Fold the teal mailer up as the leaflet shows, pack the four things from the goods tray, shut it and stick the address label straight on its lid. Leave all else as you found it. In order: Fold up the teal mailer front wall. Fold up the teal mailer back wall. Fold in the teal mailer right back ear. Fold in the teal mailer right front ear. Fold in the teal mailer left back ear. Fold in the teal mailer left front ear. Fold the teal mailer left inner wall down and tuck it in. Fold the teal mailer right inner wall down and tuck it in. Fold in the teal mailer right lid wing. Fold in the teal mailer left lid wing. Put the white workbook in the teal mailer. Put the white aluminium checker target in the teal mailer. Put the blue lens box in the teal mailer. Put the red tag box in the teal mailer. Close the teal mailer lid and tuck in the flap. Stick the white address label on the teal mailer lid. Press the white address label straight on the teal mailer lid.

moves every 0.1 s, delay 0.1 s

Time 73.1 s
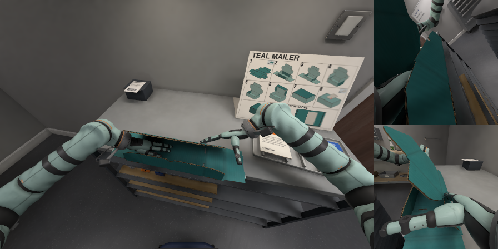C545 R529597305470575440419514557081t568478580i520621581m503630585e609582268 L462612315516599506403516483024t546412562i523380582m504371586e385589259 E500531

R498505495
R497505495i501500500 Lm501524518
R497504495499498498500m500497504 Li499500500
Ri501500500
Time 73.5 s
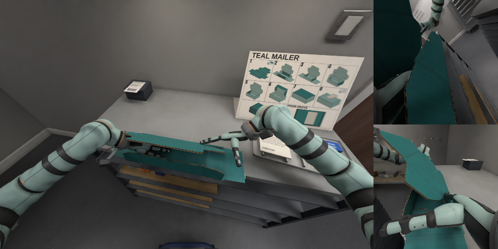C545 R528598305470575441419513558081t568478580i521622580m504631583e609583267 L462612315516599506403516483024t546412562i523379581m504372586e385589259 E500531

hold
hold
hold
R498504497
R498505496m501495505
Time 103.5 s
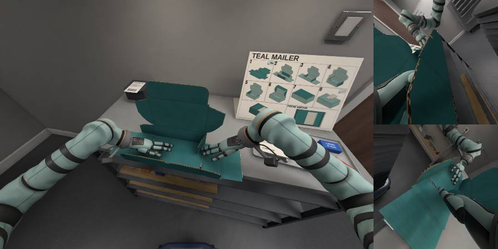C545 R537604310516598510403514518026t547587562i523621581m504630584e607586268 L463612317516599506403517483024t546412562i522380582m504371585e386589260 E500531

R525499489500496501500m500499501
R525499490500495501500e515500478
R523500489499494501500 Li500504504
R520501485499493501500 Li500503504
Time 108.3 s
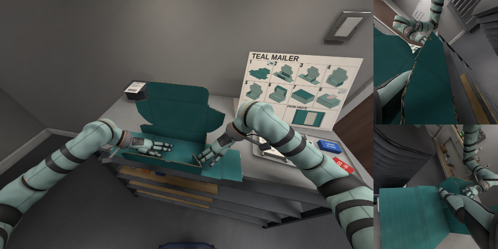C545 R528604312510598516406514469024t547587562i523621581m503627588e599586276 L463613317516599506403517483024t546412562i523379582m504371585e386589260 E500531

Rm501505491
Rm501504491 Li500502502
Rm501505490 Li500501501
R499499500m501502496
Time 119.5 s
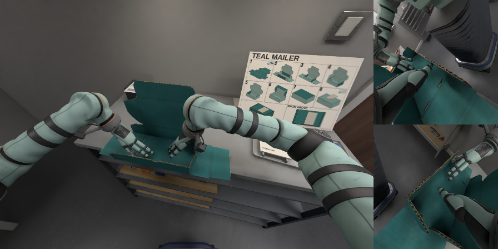C545 R502601311536593490411538525027t547587562i523621581m504632582e576566295 L445602319489598519408483536023t546412562i522381584m504372586e383572269 E500531

hold
R500504499m500497503
R500504499m500497504
Rm500496504
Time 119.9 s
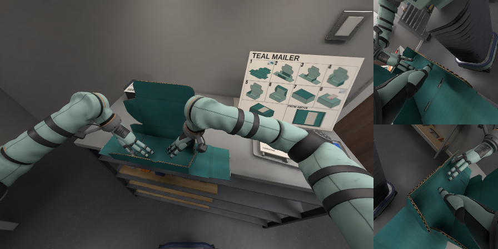C545 R502601311535593490410537525027t547587562i523621581m504633581e577567294 L445602319489598518408483536023t546412562i522381584m504372586e384572269 E500531

Rm500495505
Rm500494506
Rm500492508 L499499501500499500500
R500504499m500491510 L495499504500498499500
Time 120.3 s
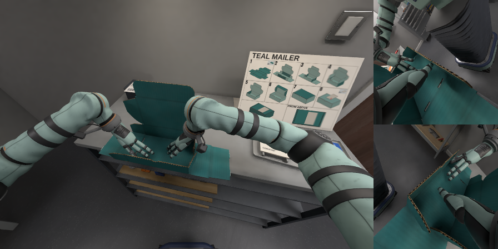C545 R502602311535593490410537525027t547587562i523621581m504632581e577567294 L445602319489598518408483536023t546412562i522381584m504372586e384572269 E500531

R501505499m500492509 L489498508500497499500
Rm500492510 L484498511500495499500
L481499514499494498500
Rm500491511 L479499515499494498500
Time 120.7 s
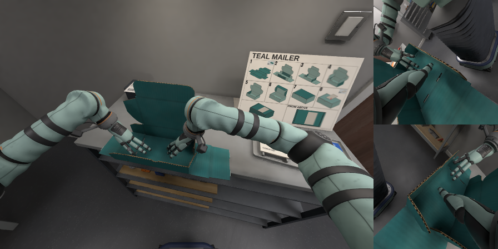C545 R502602311535593490410536525027t547587562i523621581m504632581e577567294 L440602323489598518406484531023t546412562i522381584m504372586e383572268 E500531

Rm500490511 L478499515500494499500
R501506499 L478499514501495500500
Rm500490511 L478498513501496500500
Rm500490511 L478498513500496500500
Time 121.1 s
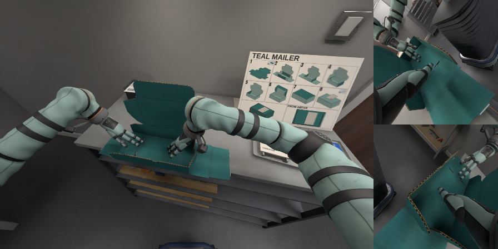C545 R502602311534593490410535525026t547587562i523621581m504631582e577568294 L431602329490598516404487523023t546412562i522381584m504372586e382571267 E500531

Rm500489512 L478499513500496501500
Rm500491511 L478499513500497501500
Rm500490511 L479498514500497500500
Rm500489511 L479499515
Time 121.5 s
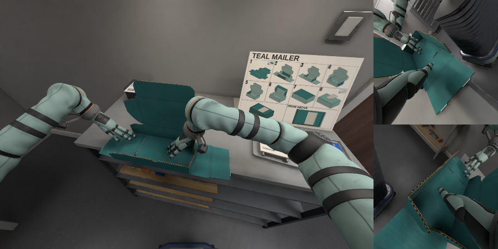C545 R502602311534594491410535525026t547587562i523621581m503631583e577568294 L420602335490598515402487518023t546412562i522381584m504372586e382569268 E500531

Rm500488512 L480500516
L488500520501500501500
L497500523
R502506499m501488512 L503500524
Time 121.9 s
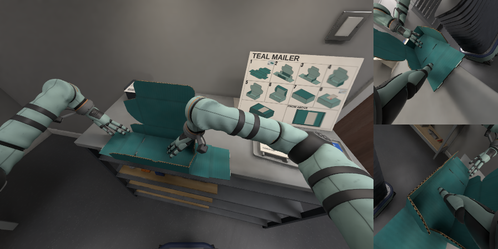C545 R502602311534594491410535525026t547587562i523621581m503630584e577568294 L412603343490598515402488516023t546412562i522381584m504372586e386568273 E500531

Rm501487513 L507500522
L514500513
L519501504
Rm500486514 L518500499
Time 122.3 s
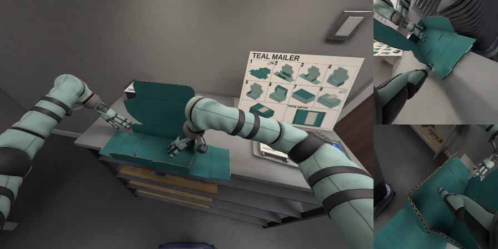C545 R501602311534594491410535525026t547587562i523621581m504630584e577568294 L415603351490598515402487516023t546412562i522381584m504372586e393567280 E500531

L514500498
R502506499 L508500499
hold
hold
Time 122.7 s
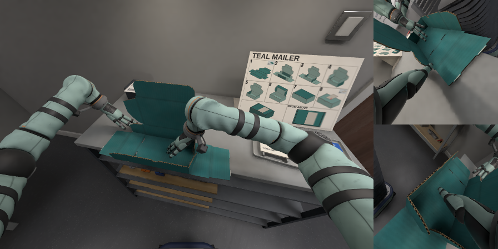C545 R501601311534594491410535525026t547587562i523621581m503630584e577568294 L421604351489598515402486516023t546412562i522381584m504372586e394568281 E500531

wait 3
L500499500
hold
L501499500
Rm500486513
hold
L501499499
Rm500485513 L502500496
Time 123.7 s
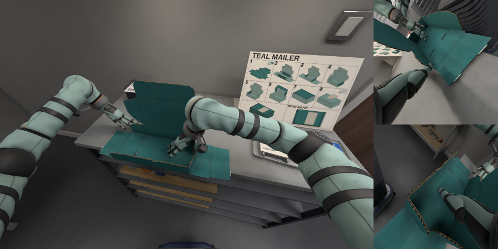C545 R501601311534594491410535525026t547587562i523621581m504630585e577568294 L421604352489598515402487516023t546412562i522381584m504372586e395568281 E500531

L502500493
L500500490
Rm501485514 L499499488
Rm501484514 L498499488
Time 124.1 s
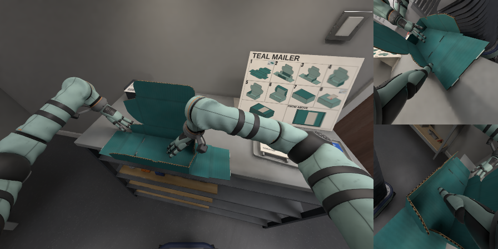C545 R501601311534594491410535525025t547587562i523621581m504629585e577568294 L421604348489598516402486516023t546412562i522381584m504372586e392569278 E500531

L497498488
L497498487i501498497
Rm500483515 L499498486
L501498486i502498496
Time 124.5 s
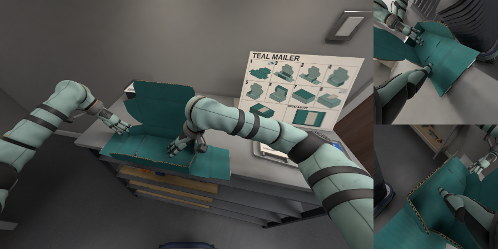C545 R501601311533594491410535525025t547587562i523621581m504629585e577568294 L420604343489598516402486516023t546412562i521381584m504372586e387570273 E500531

L503499486i502497495
L505498486e496505493
Rm501483515 L506498487i503497495
Rm501482516 L507498488i503497495
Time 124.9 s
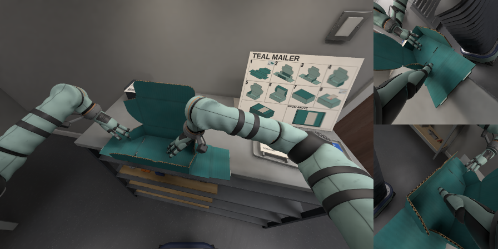C545 R501601311534594491410535525025t547587562i523621581m504629585e577568294 L421604337489598516402486516023t546412562i521381584m504372586e384571269 E500531

L509498489i503497494
Rm501483516 L510499490i502498494
L511498491i501498494
L512498492
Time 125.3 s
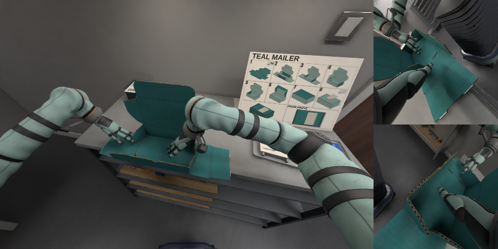C545 R501601311533594491410535525025t547587562i523621581m504629586e577568294 L425604332489598516402486516024t546412562i524379581m504372586e382572266 E500531

Rm501484514 L513499493i499499500
L513499495i499500503
L513499496
L513499498
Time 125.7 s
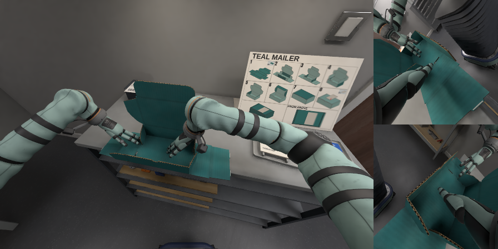C545 R501601311533594491410535525025t547587562i523621581m504629586e577568294 L430604330489598516402486516024t546412562i523378579m503373587e382572266 E500531

L512499499i499501501
L510499500
Rm500484513 L507499500m500498499
Rm500485513 L504499500
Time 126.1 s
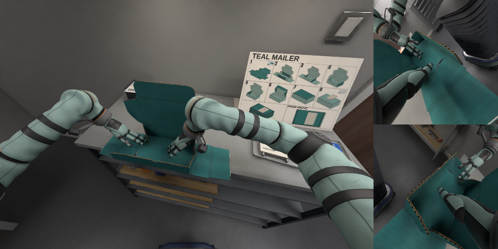C545 R501601311533594491410535525025t547587562i523621581m504629586e577568294 L435604329489598515402487516024t546412562i522379581m504373587e383573267 E500531

Rm500484513 Lm500498497
Lm499499499
R503506499 Lm499499498
Rm501483514 Lm499498497
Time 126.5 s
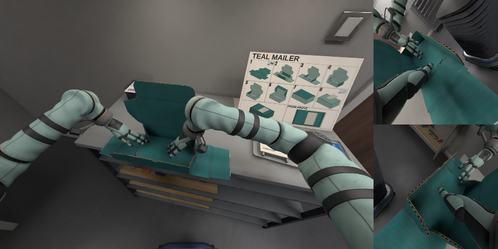C545 R501601311533594491410535525025t547587562i523621581m503629585e577568294 L435604329489598515402487516024t546412562i522379581m504372587e383573268 E500531

R504507499m501483515 Lm499498497
hold
hold
Rm500483515 L494498501
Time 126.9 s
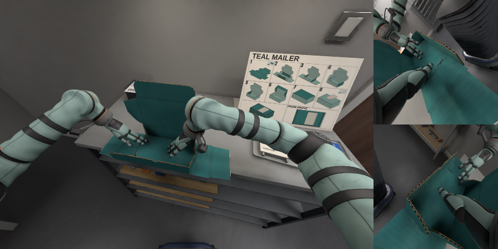C545 R501601311534594491410535525025t547587562i523621581m504629585e577568294 L435604329489598515402487516024t546412562i522379581m504372587e383573268 E500531

L486497502m498497495
R503506498m500483515 L479497501500500500500
L475497500500501500500m498496495
L473497499500503499500m500498497
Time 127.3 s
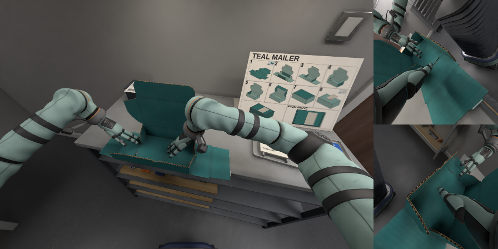C545 R501601311534594491410535525025t547587562i523621581m503629585e577568294 L428603330490598516402487517024t546412562i522379581m503372587e381572266 E500531

L473498497500504499500m501498497
L474498495500504499500m501500500
L475499492499504499500m501501501
L477499487499505499500
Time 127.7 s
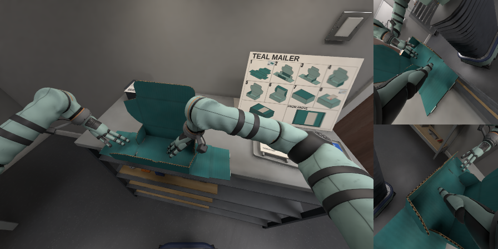C545 R501601311534594490410535525025t547587562i523621581m503629585e577568294 L416603328493598516403489523025t546412562i522379581m503369584e378569262 E500531

Rm501483516 L481498482500505499500
L486498478500505499500
L490498475499505499500
R503507499m501484514 L496498474
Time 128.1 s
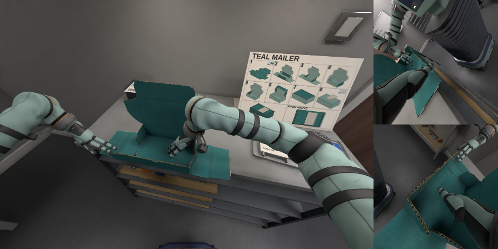C545 R502601311534594491410535525025t547587562i523621581m503629586e577568294 L408602320496599516405491530024t546412562i522379581m504371585e373567254 E500531

Rm501483515 L501498474499501500500
L507499478e494499484
Rm501484514 L513499484
L514500491
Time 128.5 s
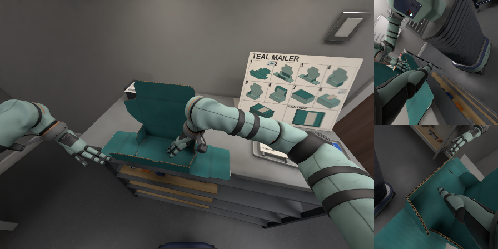C545 R501601311534594491410535525025t547587562i523621581m503629586e577568294 L409602310497599516406492532024t546412562i522379581m504371585e369565245 E500531

L513500496
L508499499
hold
Rm501484513
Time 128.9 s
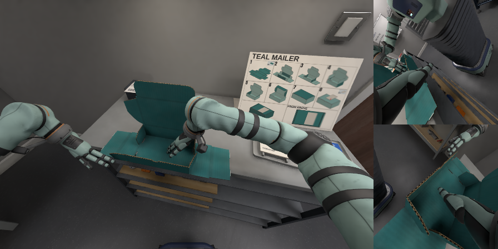C545 R501601311533594491410535525025t547587562i523621581m504629586e577568294 L413602308497599516406492532024t546412562i522379581m504371585e369565244 E500531

hold
L502499500
L504499502
Rm501483514 L505500505
L505500508500501501500
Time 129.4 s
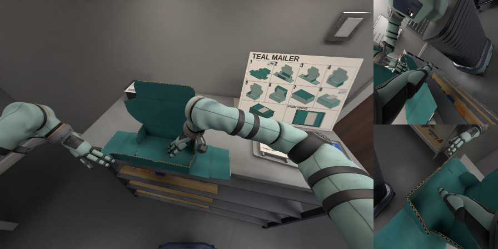C545 R501601311533594491410535525025t547587562i523621581m504629586e577568294 L413603309497599516406492532024t546412562i522379581m504371585e369565245 E500531

L505499511500502501500
L504498513501502501500
L503498513501503501500
Rm501482515 L504499513500503501500
